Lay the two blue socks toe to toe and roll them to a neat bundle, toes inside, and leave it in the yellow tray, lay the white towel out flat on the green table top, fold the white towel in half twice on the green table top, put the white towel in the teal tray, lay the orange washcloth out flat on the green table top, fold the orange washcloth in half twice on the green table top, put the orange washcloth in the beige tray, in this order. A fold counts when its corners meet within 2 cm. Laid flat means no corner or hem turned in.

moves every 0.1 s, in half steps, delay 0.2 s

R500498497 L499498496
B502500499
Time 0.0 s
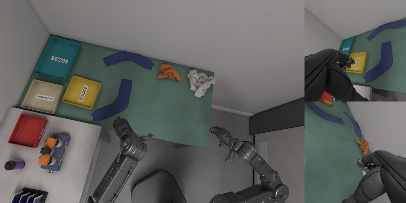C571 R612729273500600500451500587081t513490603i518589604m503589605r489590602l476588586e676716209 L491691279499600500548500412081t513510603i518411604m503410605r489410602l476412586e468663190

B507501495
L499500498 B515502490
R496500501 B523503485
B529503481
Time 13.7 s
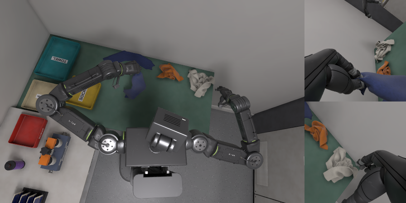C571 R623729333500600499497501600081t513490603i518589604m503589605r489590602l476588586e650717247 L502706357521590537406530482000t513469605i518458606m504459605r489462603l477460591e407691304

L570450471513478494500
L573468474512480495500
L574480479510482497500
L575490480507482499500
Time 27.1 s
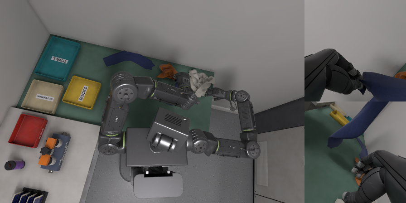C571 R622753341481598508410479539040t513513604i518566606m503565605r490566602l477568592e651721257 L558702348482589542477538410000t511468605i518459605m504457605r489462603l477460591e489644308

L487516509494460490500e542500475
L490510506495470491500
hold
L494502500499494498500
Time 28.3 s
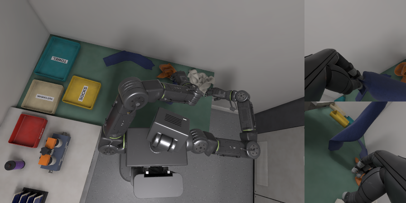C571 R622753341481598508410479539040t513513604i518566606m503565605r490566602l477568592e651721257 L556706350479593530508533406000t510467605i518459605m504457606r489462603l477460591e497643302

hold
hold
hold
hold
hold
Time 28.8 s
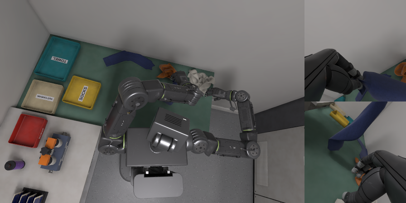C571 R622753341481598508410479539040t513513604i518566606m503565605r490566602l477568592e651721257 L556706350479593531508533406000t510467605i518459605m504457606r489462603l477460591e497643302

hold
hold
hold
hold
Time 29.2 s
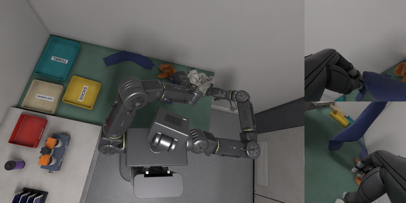C571 R622753341481598508410479539040t513513604i518566606m503565605r490566602l477568592e651721257 L556706350479593531508533406000t510467605i518459605m504457606r489462603l477460591e497643302

hold
hold
hold
hold
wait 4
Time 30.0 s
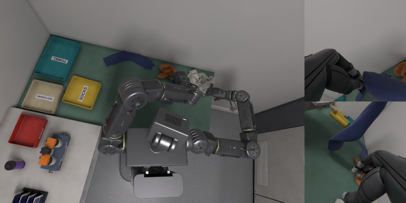C571 R622753341481598508410479539040t513513604i518566606m503565605r490566602l477568592e651721257 L556706350479593531508533406000t510467605i518459605m504457606r489462603l477460591e497643302

hold
L499510511500508500500
L501522526497514500500e489520536
L503532540496520501500e479532558
L504538547494524500500e473542570
L505540551496524498500e473550573
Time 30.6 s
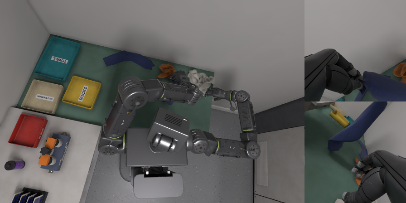C571 R622753341481598508410479539040t513513604i518566606m503565605r490566602l477568592e651721257 L556707352479593531505533406000t510467605i518459605m504457606r489462603l477460591e496644304

L506542553496524498500e472556572
L506542553499520498500e478560569
L507544554500518500500e481566567
L507546557502516499500e482574565
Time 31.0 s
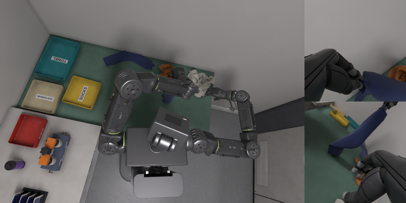C571 R622753341481598508410479539040t513513604i518566606m503565605r490566602l477568592e651721257 L557714360483594530493530405000t510467605i518459605m504457606r489462603l477460591e491651315

L505548561502514499500e482584565
L505548567502512499500e481592564
L503550571502512499500e480598559
L500550574502512499500e480602554
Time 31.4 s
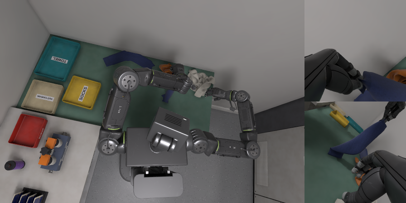C571 R622753341481598508410479539040t513513604i518566606m503565605r490566602l477568592e651721257 L559721370486594531484529406000t510467605i518459605m504457606r489462603l477460591e488662326

L499550572502512499500e481598545
L497536552
hold
L498508510
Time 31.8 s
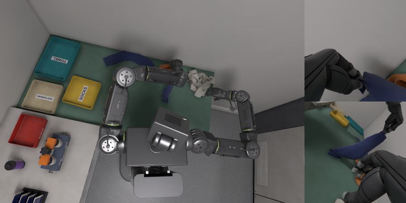C571 R622753341481598508410479539040t513513604i518566606m503565605r490566602l477568592e651721257 L560729381488594532478529407000t510467605i518459605m504457606r489462603l477460591e485677335

hold
hold
hold
L497498500500502500500
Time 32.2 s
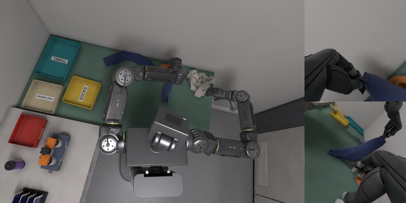C571 R622753341481598508410479539040t513513604i518566606m503565605r490566602l477568592e651721257 L560732385489594533476530407000t510467605i518459605m504457606r489462603l477460591e484682337

hold
hold
L466498513e470516508
L435498529502500499500e438526514
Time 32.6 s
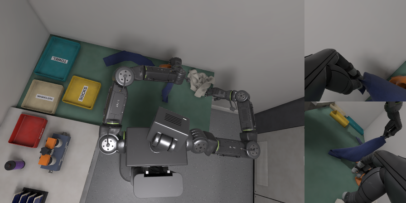C571 R622753341481598508410479539040t513513604i518566606m503565605r490566602l477568592e651721257 L560732386489594533476530408000t510467605i518459605m504457606r489462603l477460591e484682337

L409500541504500499500
L397504546
L397508543504500499500
L402512539
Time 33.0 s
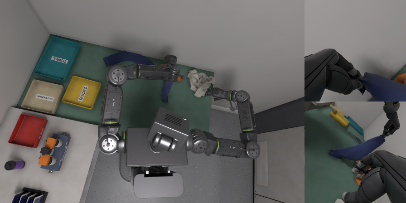C571 R622753341481598508410479539040t513513604i518566606m503565605r490566602l477568592e651721257 L551732390490594534476531408000t510467605i518459605m504457606r489462603l477460591e476685338

L404514535503500500500
L405516531503500500500e424510491
L406516528503500500500
L407518524504500499500
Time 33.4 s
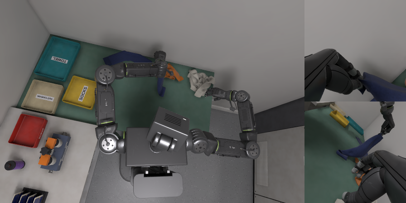C571 R622753341481598508410479539040t513513604i518566606m503565605r490566602l477568592e651721257 L535734397490593536476533409000t510467605i518459605m504457606r489462603l477460591e462687339

L411524519502496499500
L411530513499494498500e440514486
L414536511494490500500
L416542506493490498500
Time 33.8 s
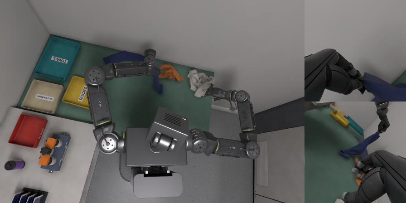C571 R622753341481598508410479539040t513513604i518566606m503565605r490566602l477568592e651721257 L521737402490592537476534409000t510467605i518459605m504457606r489462603l477460591e450689337

L418550499493488498500
L418556497493488498500
L420566493493488498500
L424574489493490498500e459534483
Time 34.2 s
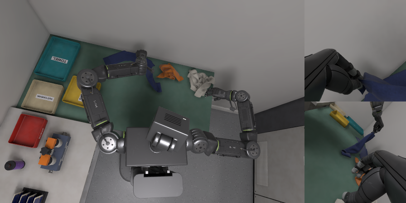C571 R622753341481598508410479539040t513513604i518566606m503565605r490566602l477568592e651720257 L508744403489594533482531407000t510467605i518459605m504457606r489462603l477460591e441692334

L425580483493490498500
L429578482494490500500
L447556485
L470532489497494500500
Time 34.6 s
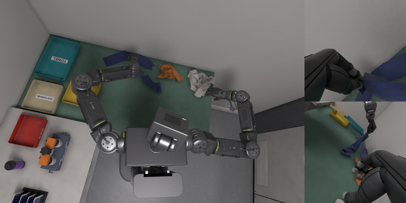C571 R622753341481598508410479539040t513513604i518566606m503565605r490566602l477568592e651721257 L496756401488595529488528405000t510467604i518459605m504457606r489462603l477460591e434698331

hold
hold
hold
hold
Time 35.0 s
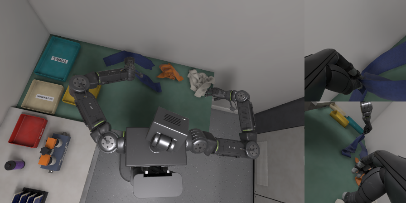C571 R622753341481598508410479539040t513513604i518566606m503565605r490566602l477568592e651721257 L491762400488595527491526404000t510467604i518459605m504457606r489462603l477460591e430701329

L485512489496498495500
L476526478492494494500
L468538469489492491500e477514485
L466540466488492489500
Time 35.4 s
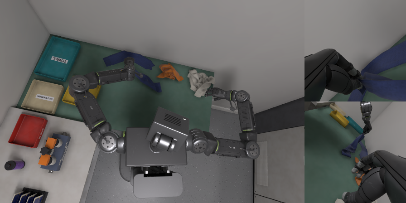C571 R622753341481598508410479539040t513513604i518566606m503565605r490566602l477568592e651721257 L490763399488596526492525404000t510467604i518459605m504457606r489462603l477460591e430702329

L466542466488492489500
L463542466488490489500
L463542466487490490500
L462542464487490490500
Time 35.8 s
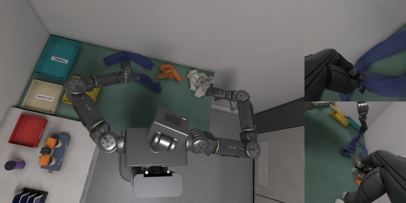C571 R622753341481598508410479539040t513513604i518566606m503565605r490566602l477568592e651720257 L485770394493598520497520402000t510467604i518459605m504457606r489462603l477460591e426704326

L463542466487490490500
L464540468488490489500
L474528475
Lt510458471
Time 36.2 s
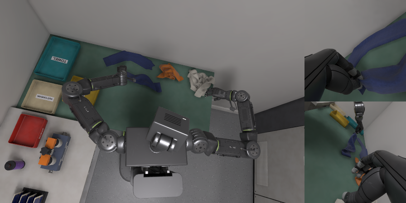C571 R622753341481598508410479539040t513513604i518566606m503565605r490566602l477568592e651720257 L479776389497599512504512401000t510467604i518459605m504457606r489462603l477460591e421707323

hold
hold
hold
hold
R499502498
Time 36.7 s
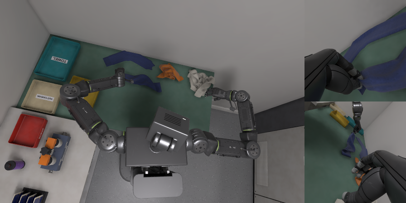C571 R622753341481598508410479539040t513513604i518566606m503565605r490566602l477568592e651720257 L477779387499600510506510401000t510467604i518459605m504457606r489462603l477460591e419709320

R499508498497504500500e498510501
R499520498493510501500e497520503 L499500498e503494503
R497534500489516502500e494532502
R493550504483522504500e491540505
R485564507478526505500e487552509
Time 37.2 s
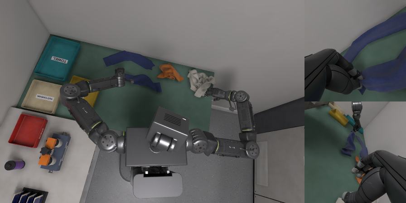C571 R622755341481598506411480542040t513513604i518566606m503565605r490566602l477568592e651721257 L477779387499600510506510401000t510467604i518459605m504457606r489462603l477460591e419709321

R472576513477528507500e482562516
R456584522474530507500e477572525
R432590532472530508500e470580539
R410590543471528509500e463584555
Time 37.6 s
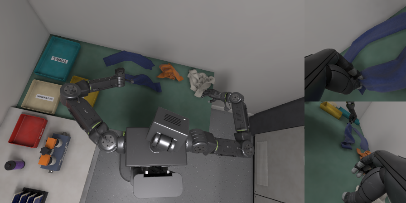C571 R619765342478598498419483556040t513513604i518566606m503565605r490566602l477568592e649729258 L477779387499600510506510401000t510467604i518459605m504457606r489462603l477460591e419708321

R384586555472524508500e456584572
R359574566475520505500
R336560573480514501500
R320542576485510497500e440558620
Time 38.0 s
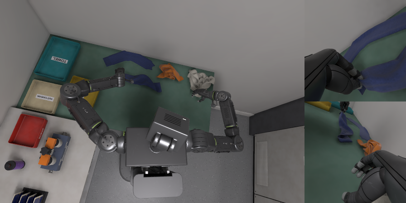C571 R605780349472595485429490570040t513513604i518566606m503565605r490566602l477568592e644742266 L477779387499600510506510401000t510467604i518459605m504457606r489462603l477460591e419708321

R310524576491506492500e435540630
R309506572497502487500e434520635
R314490565506500482500e434500638
R325480558511498480500e436482634
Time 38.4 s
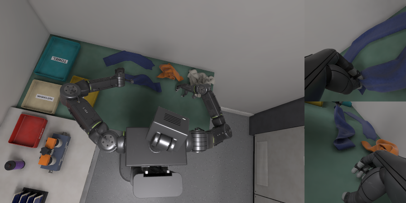C571 R578787361473593477432499574040t513513604i518566606m503565605r490566602l477568592e635752284 L477779387499600510506510401000t510467604i518459605m504457606r489462603l477460591e419708321

R340472550519498479500e438466627
R361468543523498478500e440454615
R382468535526498478500e447446601
R404470530527498479500e452444586
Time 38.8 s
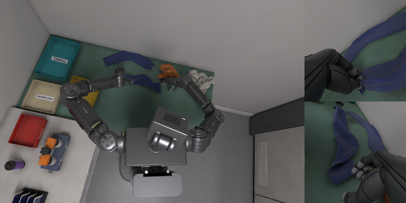C571 R551785371484597481432504573040t513513604i518566606m503565605r490566602l477568592e625750306 L477779387499600510506510401000t510467604i518459605m504457606r489462603l477460591e419708321

R426474524524498482500e459446569
R445478519521498485500e466454556 L500498497
R462482514516498488500e476462539
R477488507
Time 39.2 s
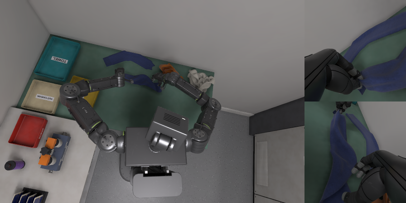C571 R536781377496600494431502573040t513513604i518566606m503565605r490566602l477568592e617742320 L477779387499600510506510401000t510467604i518459605m504457606r489462603l477460591e419708321

hold
hold
hold
hold
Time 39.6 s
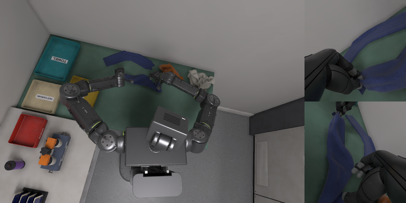C571 R532779378500600499431501572040t513513604i518566606m503565605r490566602l477568592e614737325 L477779387499600510506510401000t510467604i518459605m504457606r489462603l477460591e419708321

hold
hold
R503498500
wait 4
R483514504
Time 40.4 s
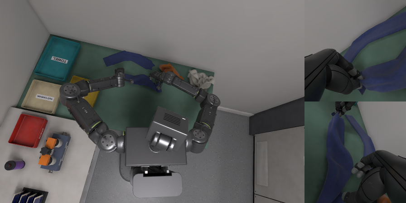C571 R532779379500600499431501572040t513513604i518566606m503565605r490566602l477568592e614737325 L477779387499600510506510401000t510467604i518459605m504457606r489462603l477460591e419708321

R465526512
R453536516
R452538518
R459538514
R469536510503500500500
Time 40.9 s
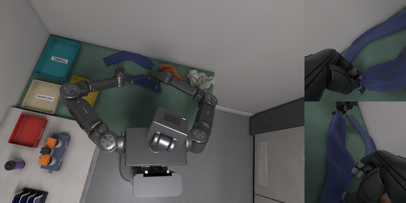C571 R528783380500600499431501572040t513513604i518566606m503565605r490566602l477568592e610739327 L477779387499600510506510401000t510467604i518459605m504457606r489462603l477460591e419708321

R480534507
R490532503
R494530502
R496528501
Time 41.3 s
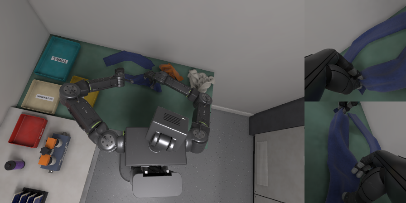C571 R523789383500600499431501572040t513513604i518566606m503565605r490566602l477568592e604742328 L477779387499600510506510401000t510467604i518459605m504457606r489462603l477460591e419708321

R497526500
R499524498
R499516498
hold
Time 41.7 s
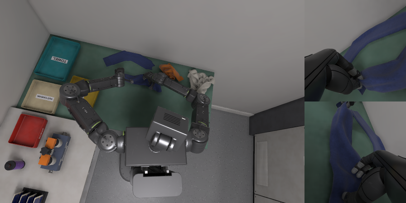C571 R522794383500600500431500572040t513513604i518566606m503565605r490566602l477568592e602744328 L477779387499600510506510401000t510467604i518459605m504457606r489462603l477460591e419708321

hold
hold
Rt500503501i500497500m500497500r500497500l500498500
Rt500505501i500494500m500495500r500495500l500496500
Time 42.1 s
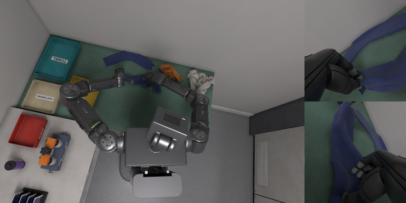C571 R521795383500600500431500572040t512513604i518566606m503565605r490566602l477568592e601745327 L477779387499600510506510401000t510467604i518459605m504457606r489462603l477460591e419708321

Rt500505500m500495500r500495500l500496500
Rt500506500i500494500m500495500r500495500l500496500
Ri500494500m500495500r500495500l500496500
Rt501506500i500494500m500495500r500495500l500496500
Rt501506500i500494500m500495500r500495500l500496500
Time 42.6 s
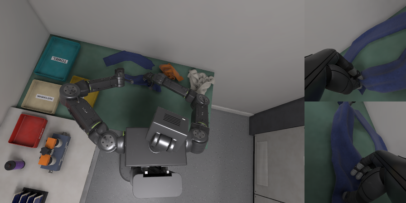C571 R521795383500600500431501572033t512515605i518560606m503560605r490561602l477564592e601745328 L477779386499600510506510401000t510467604i518459605m504457606r489462603l477460591e419708321

R502506499t501507500i500493500m500495500r500495500l500496500
Rt501507500i500493500m500495500r500494500l500495500
Rt501508500i500493500m500495500r500494500l500495500
Rt500508499i500493499m500495500r500494500l500495500
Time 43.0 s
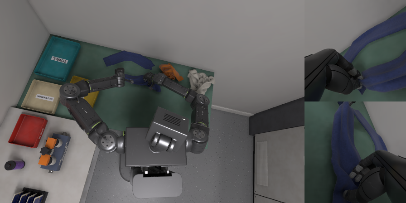C571 R521795383500600500431501572023t512518605i518552606m503554605r490554602l477559592e601745328 L477779387499600510506510401000t510467604i518459605m504457606r489462603l477460591e419708321

Rt500508499i500492499m500495500r500494500l500495500
Rt500508500i500493499m500495500r500494500l500495500
Rt501507500i500494499m500495500r500494500l500495500
Rt501501500m500494500r500494500l500495500
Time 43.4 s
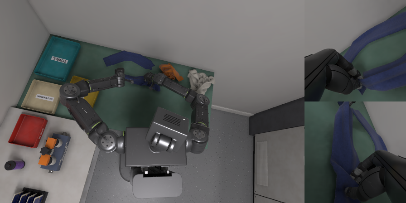C571 R521795383500600500431500572010t512524605i518544606m503547605r490547603l477553592e601745328 L477779387499600510506510401000t510467604i518459605m504457606r489462603l477460591e419708321

Rm500494500r500495499l500495500
Rt501506498m500499499l500493500
Rt502523493i499491496m500497497l500493500
R503506497t505538482i497483491m501493494r500499500
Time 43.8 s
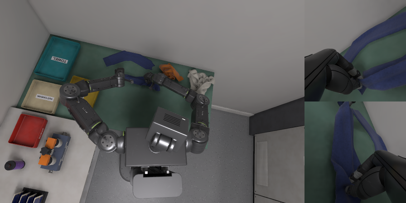C571 R521795384500600500431500572002t512525605i518539604m503541606r489540603l477546592e601745328 L477779387499600510506510401000t510467604i518459605m504457606r489462603l477460591e419708321

Rt507545472i495478486m501489493
Ri494479487
Ri495478486
Ri495477485m500487493
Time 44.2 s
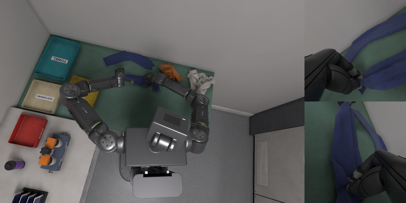C571 R521795383500600500431500572000t512530605i519539604m504543605r489538602l477540592e601745327 L477779386499600510506510401000t510467604i518459605m504457606r489462603l477460591e419708321

Rt508542472
hold
Rm500486492
hold
R502496499 L502496499
R503466495e509480508 L505484496501502502500
R506432489 L509472495503504500500
R510404484 L513462491504504499500
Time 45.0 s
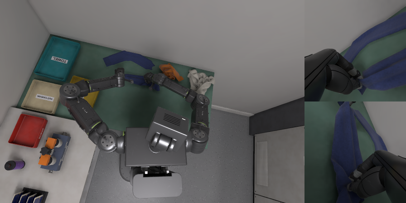C571 R521795383500600500431500572000t512531604i518540605m504543605r489538602l477540592e601745327 L477779387499600510506510401000t510467604i518459605m504457606r489462603l477460591e419708321

R513396478 L516458488504504499500
R516398473 L517458486506504500500
R518404472 L520460483504504502500
R521414469 L521462482504504502500
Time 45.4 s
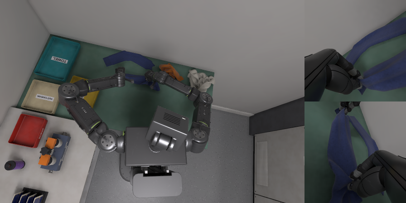C571 R522783382500600500431500572000t512532604i519541605m504543606r489538602l477539592e605740329 L478774386500599511504511401000t510467604i518459605m504457606r489462603l477460591e418706320

R524422466499500498500 L523464480506506500500
R528432465497502497500e530462501 L524466479506508500500
R531438463495502497500e534452503 L527468477507510499500
R536444459493504495500e539436503 L533470474507512499500
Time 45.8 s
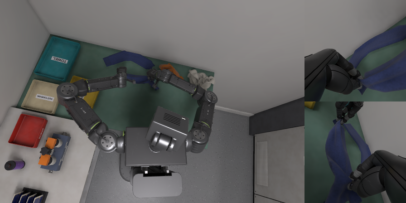C571 R525769377500600500431500572000t512532604i519541605m504543606r489538602l477539592e610734329 L481768383499599514502514401000t510467604i518459605m504457606r489462603l477460591e418704320

R542448456492504494500e544424499 L536472472507512499500e504488505
R548452451492506494500e549418492 L542472466507512499500
R552456447492506494500t508540473e551424485 L546472461507512499500
R554460443492506494500e550430478 L549472455507514499500
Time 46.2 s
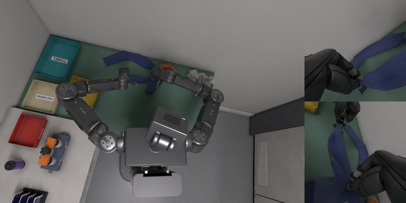C571 R531760371502600498432503573000t512532604i519541605m504543606r489538602l477539592e616725329 L486764380501598518496518402000t510467604i518459605m504457606r489462603l477460591e417703319

R558464442492504494500e553438470 L552474453507514499500
R563468438492504494500e558438460 L555474450507514499500
R567474434492504494500 L559478446507512499500
R572480430492506494500 L562478444507512499500
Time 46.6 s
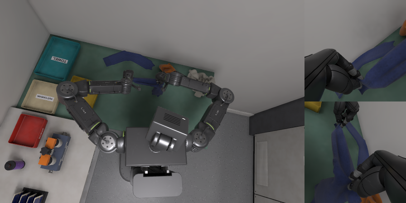C571 R539753363505600495435508575000t512533604i519541605m504543606r489538602l477539592e624714326 L494759374502598522489522403000t510467604i518459605m504457606r489462603l477460591e419701321

R569488433492506494500 L561480445506512500500
R549494453 L544486459
R526496472
L508496491502502499500
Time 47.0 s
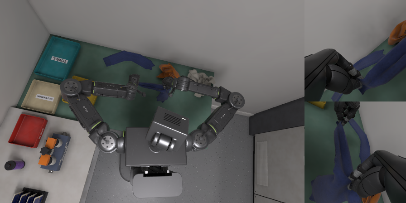C571 R550750352508599491437512577000t512533604i519541605m504543606r489538602l477539592e634708318 L503756365504597526483526405000t510466604i518459605m504457606r489462603l477460591e423700324

hold
hold
hold
L500500497
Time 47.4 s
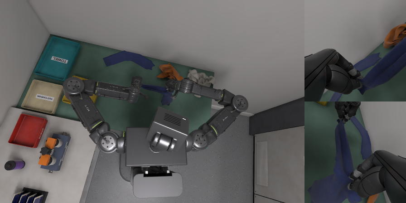C571 R553750349509599489438514577000t512533604i519541605m504543606r489538602l477539592e636707315 L506755363505596526481527406000t510466604i518459605m504457606r489462603l477460591e425701326

R500500497
hold
hold
hold
